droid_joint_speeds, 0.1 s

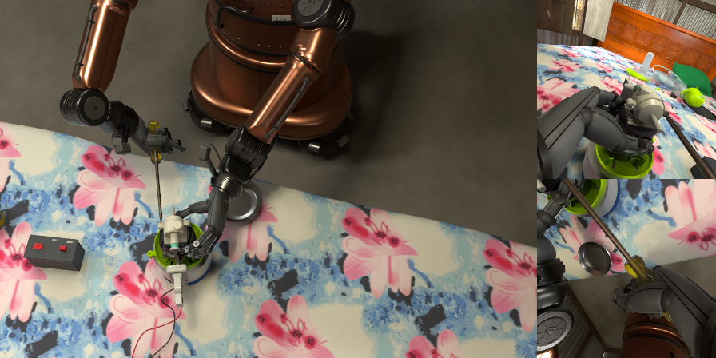R joints 8 93 2 18 14 87 59, 587 -56 163, -37 91 -20, 8 -18 -98, 0, tips 26 44 97, 17 33 55, 5 33 55, -8 28 50. L joints 10 104 35 33 -31 -20 44, 774 -5 138, 56 -76 -34, -81 -59 -1, 56, tips 12 -4 105, 17 -72 106, 3 -72 105, -10 -77 103. Torso joints 8. Camera 1172 264 1273, -44 -11 -89, -25 97 1

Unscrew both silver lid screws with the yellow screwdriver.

[0.00, -0.01, 0.00, 0.02, 0.00, -0.01, 0.00, 1.00, 0.000, 0.000, 0.000, 0.000, 0.000, 0.000, 0.000, 0.000, 0.000, 0.000, 0.000, 0.000, 0.00, -0.01, 0.00, 0.01, 0.01, -0.01, -0.01, 0.49, 0.000, 0.000, 0.000, 0.000, 0.000, 0.000, 0.000, 0.000, 0.000, 0.000, 0.000, 0.000, 0.000]
